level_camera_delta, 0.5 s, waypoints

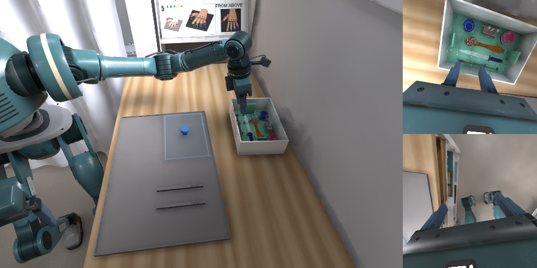R -373 473 171, 0 100 0, -89 0 -46, 110. L 140 469 594, 18 98 1, 8 -1 -100, 42. Base. Camera 565, 1 72 70, 100 -1 0

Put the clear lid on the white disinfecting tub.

R500500500 L308520442499495521500 B500500500
